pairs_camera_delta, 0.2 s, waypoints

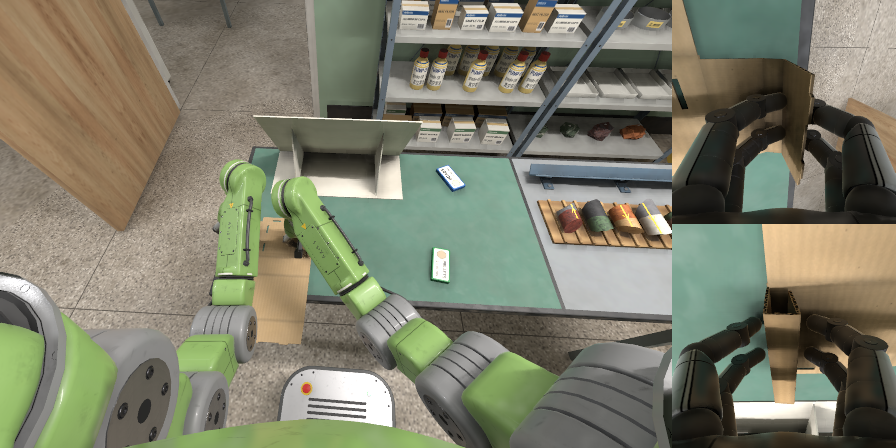R -79 43 814, 1 38 93, -100 -4 3, 43, tips 18 -29 147, 18 30 147, -18 29 147, -18 -29 147. L -287 28 823, -35 48 80, -93 -23 -27, 0, tips 18 11 142, 18 -5 142, -18 -5 142, -18 10 143. Base. Head 4 58. Camera 1595, 0 -53 -85

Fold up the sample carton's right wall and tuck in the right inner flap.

R: position x=+0 y=+4 z=+7 rotation rx=-0.7 ry=+0.9 rz=-0.3 grip=+13 thumb thumb_x=+0 thumb_y=+0 thumb_z=+0 index index_x=+0 index_y=+13 index_z=+2 middle middle_x=+0 middle_y=+0 middle_z=+0 ring ring_x=+0 ring_y=-1 ring_z=+0 | L: position x=+2 y=+0 z=+0 rotation rx=-0.2 ry=-0.2 rz=+0.3 thumb thumb_x=+0 thumb_y=-10 thumb_z=-5 index index_x=+0 index_y=+26 index_z=-17 middle middle_x=+0 middle_y=+26 middle_z=-17 ring ring_x=+0 ring_y=-31 ring_z=-19 | base forward=+0 left=+0 turn_left=+0.0
